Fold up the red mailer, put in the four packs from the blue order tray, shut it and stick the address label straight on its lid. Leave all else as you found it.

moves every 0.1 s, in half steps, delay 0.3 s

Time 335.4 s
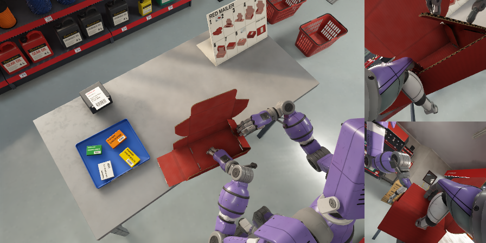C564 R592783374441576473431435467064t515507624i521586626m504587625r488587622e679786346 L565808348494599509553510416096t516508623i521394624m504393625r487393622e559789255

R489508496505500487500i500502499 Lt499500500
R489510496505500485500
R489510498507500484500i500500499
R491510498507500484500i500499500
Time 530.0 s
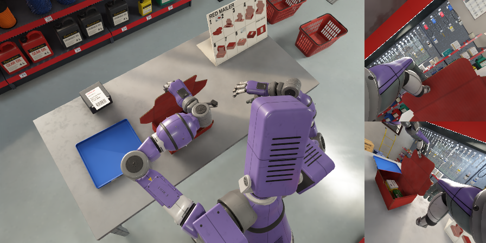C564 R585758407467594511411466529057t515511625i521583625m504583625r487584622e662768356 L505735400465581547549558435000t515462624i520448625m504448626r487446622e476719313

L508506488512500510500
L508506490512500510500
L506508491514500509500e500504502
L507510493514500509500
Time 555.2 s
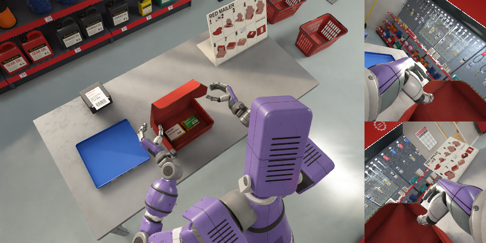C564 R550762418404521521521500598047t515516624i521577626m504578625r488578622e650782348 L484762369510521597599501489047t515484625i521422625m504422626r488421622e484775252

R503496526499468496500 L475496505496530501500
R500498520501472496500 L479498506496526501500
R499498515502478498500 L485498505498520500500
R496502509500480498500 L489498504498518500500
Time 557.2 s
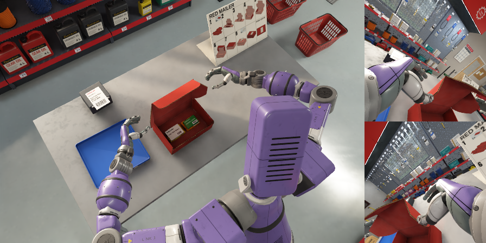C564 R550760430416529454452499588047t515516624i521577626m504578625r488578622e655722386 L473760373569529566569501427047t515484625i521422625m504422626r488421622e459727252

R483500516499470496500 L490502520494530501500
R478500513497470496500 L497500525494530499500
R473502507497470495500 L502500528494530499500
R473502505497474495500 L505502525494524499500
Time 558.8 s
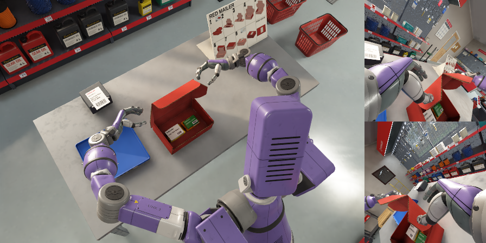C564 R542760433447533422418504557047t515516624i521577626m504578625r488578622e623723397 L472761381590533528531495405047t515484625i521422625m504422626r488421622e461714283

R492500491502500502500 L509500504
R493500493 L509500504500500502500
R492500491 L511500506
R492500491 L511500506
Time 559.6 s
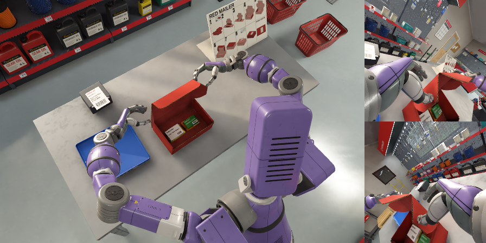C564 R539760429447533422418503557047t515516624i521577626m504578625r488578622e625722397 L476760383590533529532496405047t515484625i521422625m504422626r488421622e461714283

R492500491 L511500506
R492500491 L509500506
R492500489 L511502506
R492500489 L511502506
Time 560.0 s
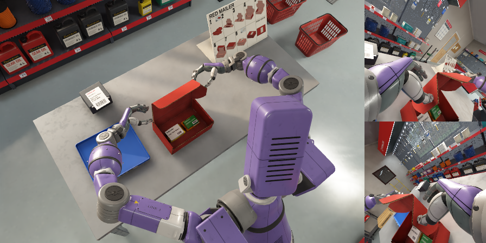C564 R537760428447533422418503557047t515516624i521577626m504578625r488578622e625722397 L478760384590533529532496405047t515484625i521422625m504422626r488421622e461714283

R492500491t501500500 L511500506
R492500491 L511500506t501500500
R490500492 L511498506
R490500492t501501500e500492500 L511500506
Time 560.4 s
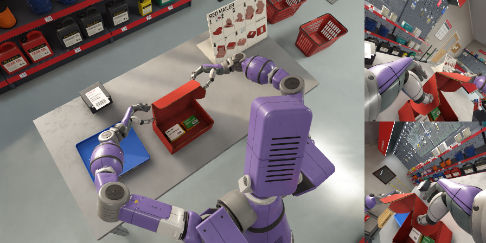C564 R535760426447533422418503557047t515516624i521577626m504578625r488578622e626722397 L480760385590533529532496405047t515485625i521422625m504422626r488421622e461714283

R490500492 L509500506t501499500e502494508
R492500491 L509500506
R492500491t501502500 L511498506
R492500491 L511500506t501498500
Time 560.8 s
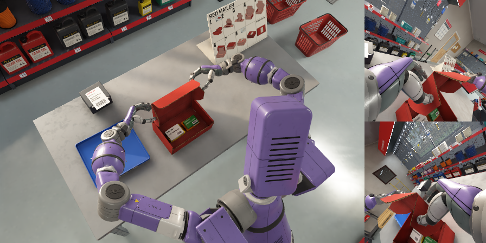C564 R534760424447533422418503557048t515515624i521577626m504578625r488578622e626721397 L483760386590533529532496405048t515485625i521422625m504422626r488421622e461714284

R490500492 L509500504
L507500503
Lt502498499
Rt501502500
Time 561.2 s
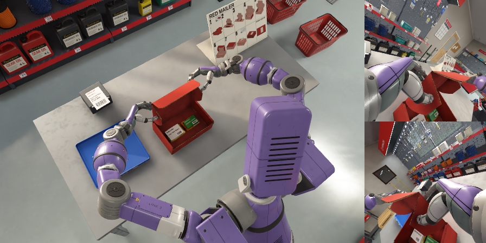C564 R532760422447533422418503557047t515516624i521577626m504578625r488578622e626720397 L485760387590533529532496405048t514485624i521422625m504422626r488421622e461713285

L500500500
R500500498502502502500
R503502495505502503500 L503500495505500503500
R506502491507500505500 L506500491507500505500t502499501
R506502489507500505500t500501499 L506500489507500505500
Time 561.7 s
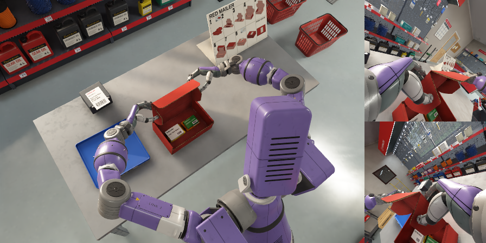C564 R532760422447533422418503557047t515516625i521578626m504578625r488578622e626720397 L485760387590533529532496405047t515484624i521422625m504422626r488421622e462713285

R506500489507500507500 L506500491507500505500
R506502489507500507500 L508500490509500506500
R508502490507500507500 L508500490509498506500
R508502488507500505500 L508500490507500507500
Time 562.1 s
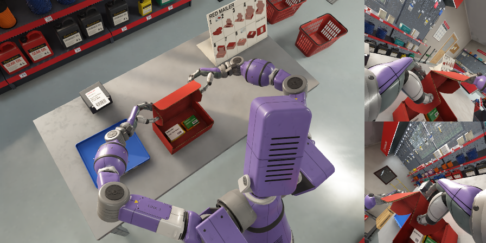C564 R532760421445535424418498558047t515516624i521578626m504578625r488578622e629721397 L486760386589534530532501405046t515484624i521422625m504422626r488421622e461714283

R508502488509500504500t500501501 L506502491507500505500t501500500
R506502489509500506500 L508502490509500504500
R506502489507500507500 L508504490509500506500
R506502489507500507500 L508504488507500507500
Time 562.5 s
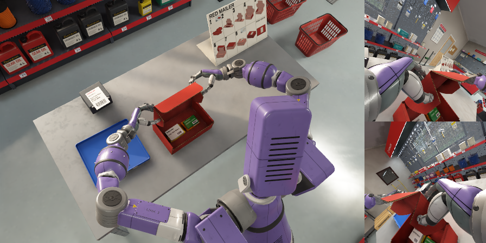C564 R534761419444536425418492557047t515516624i521578626m504578625r488578622e633722396 L487760384587536533532507406046t515484624i521422625m504422626r488421622e460715279

R506504489507500507500 L508504490507500507500
R506504491507500507500 L506504491507500507500
R506504491507500507500t501500500 L506504491509500504500
R506504491509500506500i500498499 L506504491509500504500t499500500
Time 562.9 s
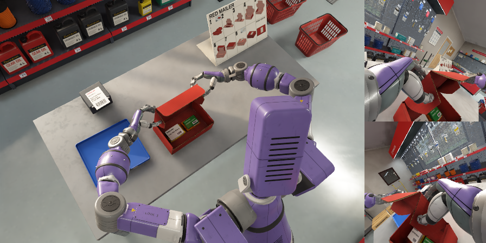C564 R535761417442538428419484557047t515516625i521578626m504578625r488578622e636723395 L489761382585538535531515406047t516484624i521422625m504422626r488421622e459718276

R506504489509500506500 L506506491509498506500
R506504491509500506500 L506504491507498507500
R506506491507500507500 L508506490507500507500
R506504491507500507500i500499500 L509504492509500506500
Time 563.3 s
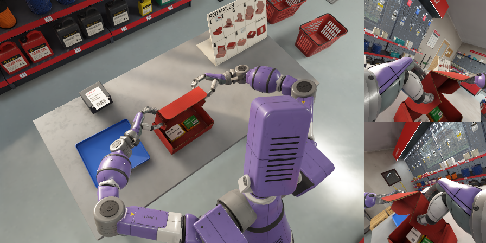C564 R537762415440540430420477555047t516516625i521578625m504578625r488578622e639724394 L490762380584540537531522407047t516484624i521422625m504422626r488421622e459721273

R508504490507500507500t499501499 L509506492509500506500
R508506490509500506500 L508504490509500506500
R506506491509500506500 L506506491509500506500
R507506493507500507500 L506506491509500504500
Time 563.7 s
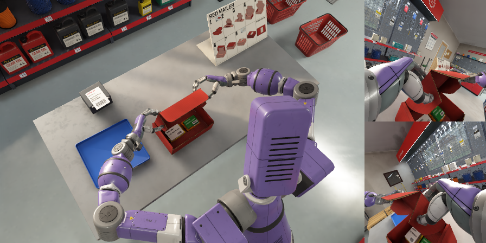C564 R538763413439541433421471554047t516516625i521578625m504578625r488578622e641726393 L491763378582542540530529409047t515484624i521422625m504422626r488421622e459724270

R509508492507500507500t500500501i500498501 L509506492509500504500
R506508491509500506500t500500501 L509506492507500507500
R506508491509500506500 L506506491507500507500
R506508491507500507500i500497500 L506506491509500506500
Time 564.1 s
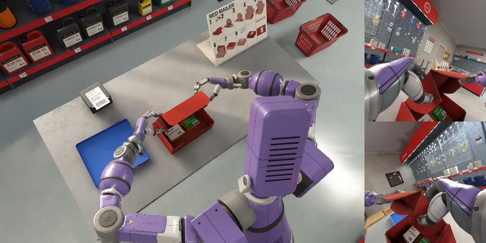C564 R540764411437543435423463551047t515516624i521578625m504578625r488578622e644728392 L493764376580543543528537411047t515484624i521422625m504422626r488421622e459727267

R506508491507500507500 L507506493509500506500
R506508491509500506500 L507506493509500506500
R506508491509500506500 L507506493509500506500
R504508491509500506500 L506508491509500506500t501499500
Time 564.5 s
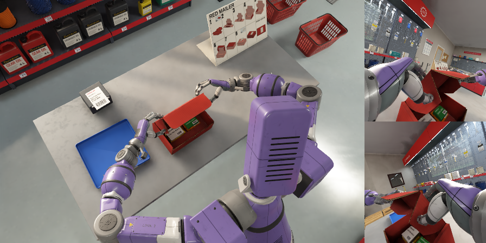C564 R541766410434543438425456549047t515516625i521578626m504578625r488578622e646729391 L494766375577544546526543414047t515484624i521422625m504422626r488421622e459730264

R504508491507500507500i499496499 L506508491509500506500
R504508491507500507500 L506508491509500506500
R504508491509500506500 L507508493509500506500t501499500
R507508493509500506500 L507508493509500506500
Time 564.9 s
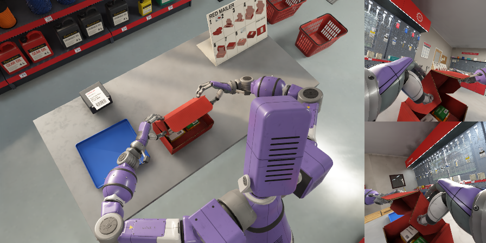C564 R542767408432544441427449546047t515516625i521578626m504578625r488578622e648731389 L495767373575544548524550417048t514485624i521422625m504422626r488421622e460733262

R507508493509500506500t501502499 L509508492509500506500i500502500
R507510493509500506500 L509508492509500506500
R505510493507500507500i500497499 L507508493509500506500
R505510493508500509500 L507508495509500506500
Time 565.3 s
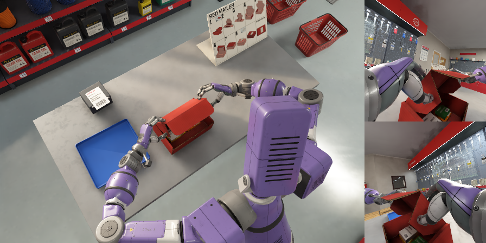C564 R543769407430545444430443542047t515515625i521578625m504578625r488578622e649733389 L496769371573545552521557421047t515484624i521422625m504422626r488421622e460736260

R505510493510500508500 L507510495509500506500
R505510493509500506500i501497500 L507510495509500506500i501502500
R505510493509500506500 L505510495509500506500t501499500
R505508493509500506500 L505510495509500506500
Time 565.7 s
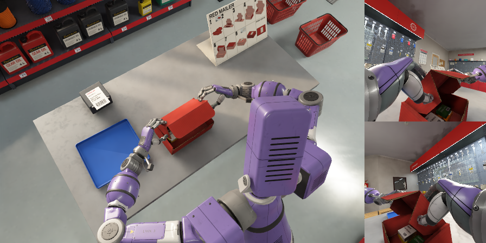C564 R544771405428545447433437538047t515516624i521578625m504578625r488578622e650735388 L498770370571545555518563425047t515484624i521422625m504422626r488421622e461739259

R505510493509500506500t500501500 L505510495509500506500
R505510493508500509500t500501501i500497500 L505510495509500506500
R505510493508500509500 L505512495507500507500i499501500
R503510493509500506500 L505510495507500507500t501498500
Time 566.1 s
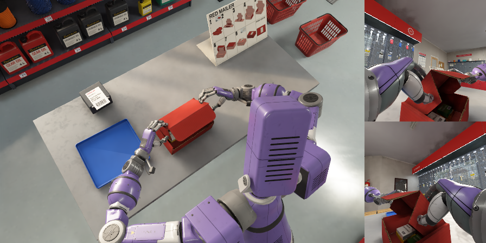C564 R545773404426545450436431534047t515516624i522578625m504578625r488578622e650737387 L498772369569544558515569429047t515484624i522423626m504422626r488421622e462742258

R503512493509500506500i499497500 L505510495509500506500
R503512493509500506500 L505510495509500506500
R503512493509500506500 L505512495509500506500t501498499
R503510495507500507500e494502501 L503508495507500507500
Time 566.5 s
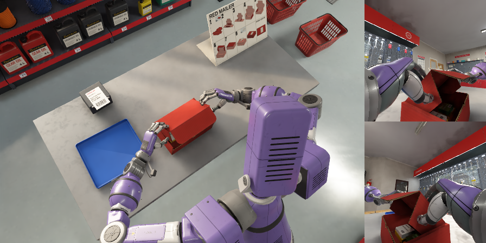C564 R546774403423544453440426529046t515516625i521577625m504578625r488578622e651739386 L499774368566544560511574434047t515484624i521423626m504422626r488421622e463744257

Ri500498500 L502506498505500503500i500500499
R500502498 Lt500499500
hold
hold
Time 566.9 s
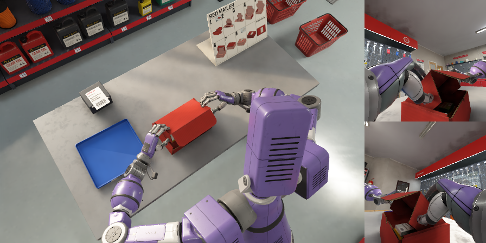C564 R547777402421543456444421524046t515516625i521577625m504578625r488578622e650740386 L500776367564543563507579439046t515484624i521423626m504422626r488421622e464746257

Rt501500499 L492496491i500500501
L485490485
L477480478t500500501
L473470475
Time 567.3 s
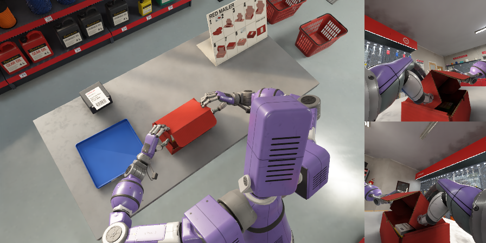C564 R547777402421543456444421524046t515516625i521577625m504578625r488578622e650740386 L500777367564543563507579439046t516483624i521423625m504422626r488421622e464747257

Rt502501500 L473458479t500501500
L481448485
L488442490
Ri501498500 L493442493
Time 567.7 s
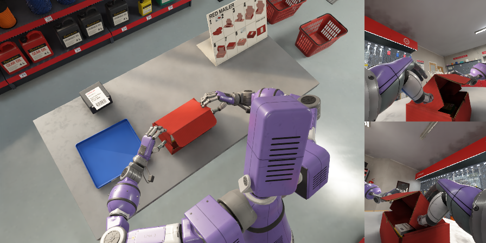C564 R547777402421543456444421524047t515516624i521577625m504578625r488578622e650740386 L496773362564543564507579439046t515483625i521423626m504422626r488421622e463743252

Rt501501501 L495442495
L495444497
L497456496
Ri500498500 L500466498
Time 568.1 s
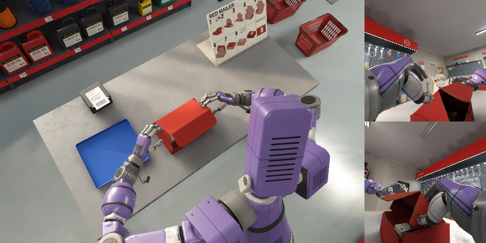C564 R547777402421543456444421524047t515516624i521577625m504578625r488578622e650740386 L493761360564543563507579439047t515484624i521423626m504422626r488421622e462736248

L500482500
Ri499498500
hold
L500500498
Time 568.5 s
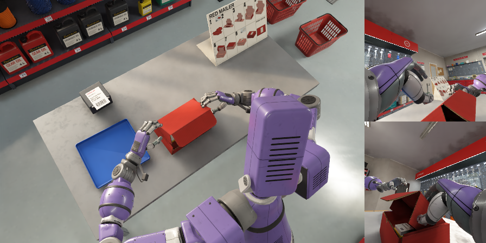C564 R547777402421543456444421524046t515516625i522577626m504578625r488578622e650740386 L492752359564543563507579439047t515484624i521423626m504422626r488421622e462732245

L502500500
L509500502500496500500
Rt500500499 L517500505498492500500
Ri500499499 L529500504498486498500
L540502504496484499500e506514489
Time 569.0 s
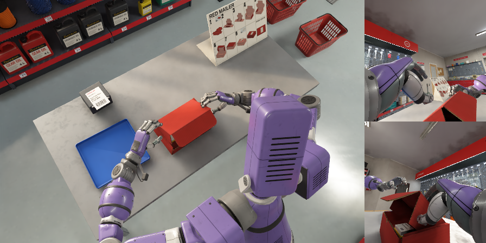C564 R547777402421543456444421524046t515516625i521577626m504578625r488578622e650740386 L492751359564543564507579439047t515484624i521423626m504422626r488421622e462732245

L546506505496482499500
L542506508496482499500
L534508507496484499500e519560492
Ri500498500 L529504504498490498500e517550495
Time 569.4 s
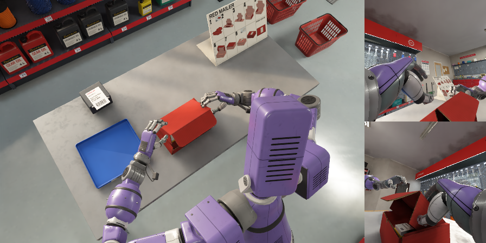C564 R547777402421543456444421524047t515516624i521578625m504578625r488578622e650740386 L499751361558544569514578438047t515484624i521423626m504422626r488421622e463734243

Rt500500501 L527500503502492500500e503514505
Ri500498501 L523502504500490500500e489480515
L526508507496484499500
L533512510494480499500
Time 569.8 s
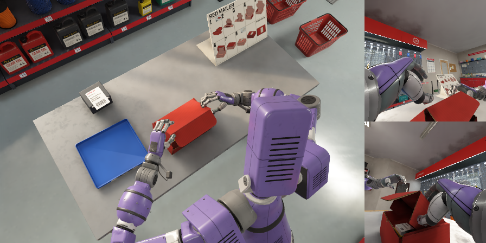C564 R547777402421543456444421524047t515516624i521578625m504578625r488578622e650740386 L506752362552545573521576438047t515484624i521423626m504422626r488421622e466745242

Ri501498500 L538516509494480499500
L538520509496482501500
L536520507496482501500
L538520507496482499500
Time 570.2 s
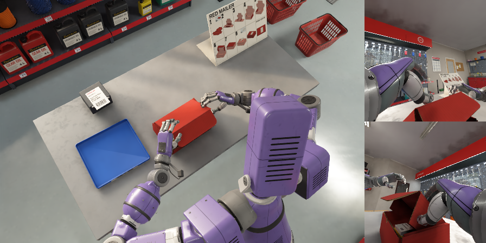C564 R547777402421543456444421524047t515516625i521578626m504578625r488578622e650740386 L512754364543546577529574439047t515484624i521423626m504422626r488421622e464742246

L538520507496484499500
Ri500498499 L534522507496484499500
Rt500501499 L528518507496486499500
Ri499498499 L519512502
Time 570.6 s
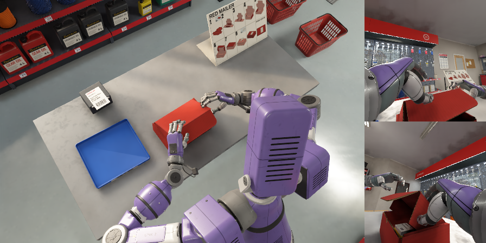C564 R547777402421543456444421524047t515516625i522578626m504578625r488578622e650740386 L520758366533548581537572442047t515484624i521423626m504422626r488421622e464747255

L510506500498496500500
hold
Rt501501500i500498500
hold
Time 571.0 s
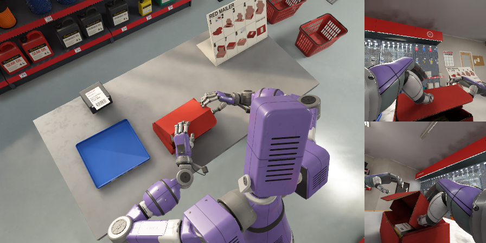C564 R547777402421543456444421524047t515515624i521578625m504578625r488578622e650740386 L525761367527550582542571443047t515484624i521423626m504422626r488421622e466753262

hold
hold
L498498502
Rt501502501
Ri500498501
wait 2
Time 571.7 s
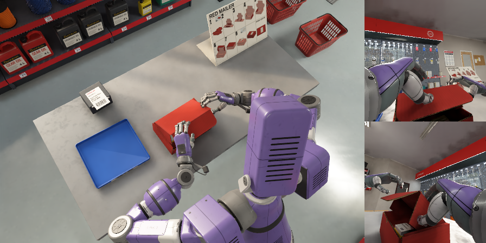C564 R547777402421543456444421524047t515515624i521578625m504578625r488578622e650740386 L525761367527551582542570443047t515484624i521423626m504422626r488421622e467754263

hold
L500502500502500500500
Ri500498499 L498504500
Rt501501499 L498506502
L496510503
L496512501
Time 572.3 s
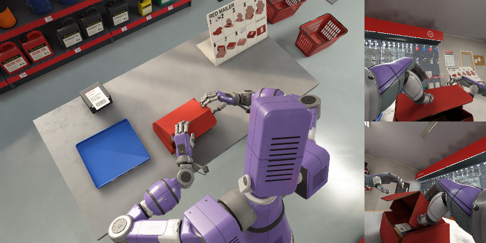C564 R547777402421543456444421524047t515516625i521578626m504578625r488578622e650740386 L525761367527550582542571443047t515484624i521423626m504422626r488421622e467754263

L496512501
L496510503
L497510505
L497510505
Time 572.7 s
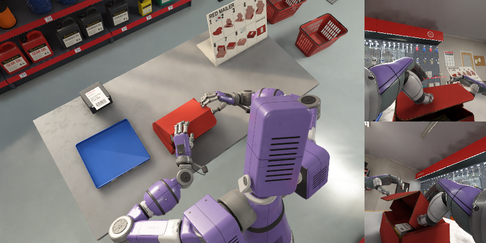C564 R547777402421543456444421524047t515516624i521578625m504578625r488578622e650740386 L524763368527550583542571444047t515484624i521423626m504422626r488421622e467755262

L497512505
L497512505
Rt500501501 L497512507t499501501
L495512507
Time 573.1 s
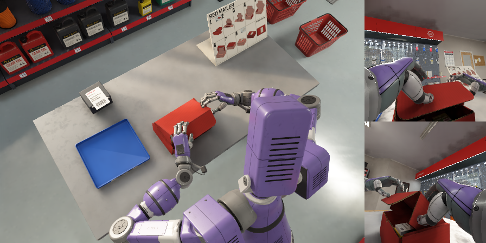C564 R547777402421543456444421524047t515516624i521578625m504578625r488578622e650740386 L524765368527550582542571443047t516484624i521423626m504422626r488421622e467755262

L495510507t498501501
Ri501500500 L495508507t498500500
Ri500501500 L496510509
L494510509
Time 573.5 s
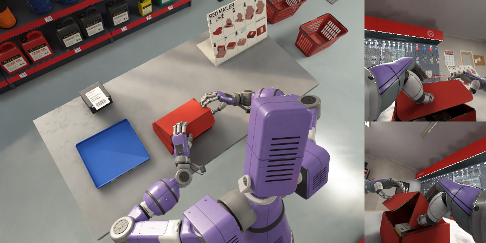C564 R547777402421543456444421524047t515515625i521577625m504578625r488578622e650740386 L523767369527550582542571443047t516484625i521423626m504422626r488421622e468756262

Rt501502499 L494508509
L494506509
L496506509
L495504507t498500499
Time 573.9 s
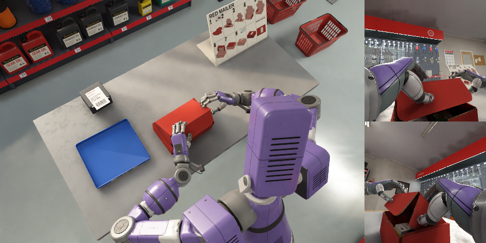C564 R547777401421543456444421524047t515515625i521577625m504578625r488578622e650740386 L522769370527550582542571443047t516484625i521423626m504422626r488421622e468757262

L497504505
hold
L498502502
Rt501500500 Lt498501500
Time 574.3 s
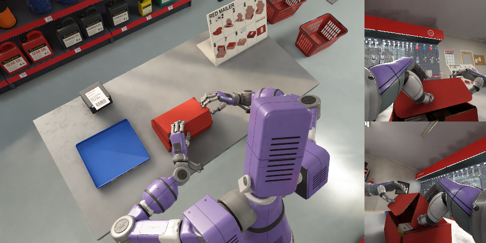C564 R547777402421543456444421524046t515517624i521577625m504578625r488578622e650740386 L521770372527550582542571443047t515484625i521423626m504422626r488421622e468757263

hold
Rt501496500i500504500m500503500r500503500 Lt497500500
R496500501t501489500i500509500m500509500r500509500
R494500501t501482500i500514500m500514500r500514500
R493502504t501481499i500512500m500512500r500512500
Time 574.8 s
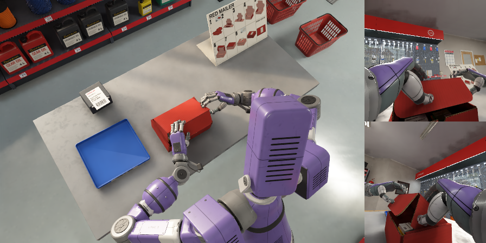C564 R547777402421543456444421524046t515516624i521577625m504578625r488578622e650740386 L521770372527550582542571443047t515485624i521423626m504422626r488421622e468757263

R491502506t500489499
R491500508t499499500
R491500508t498504501
R493500505 Lt497499501
